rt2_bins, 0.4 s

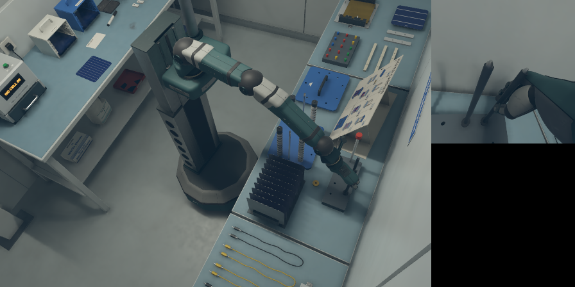R 850 -39 160, 10 22 -97, 92 -38 0, 5, tips 16 36 124, 23 57 125, 7 55 126. Base. Camera 945 -739 1564, -41 34 -85, 80 57 -16

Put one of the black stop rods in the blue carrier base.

0 128 128 142 128 128 128 255 128 128 128 128 128 128 128 128 128 128 128 128
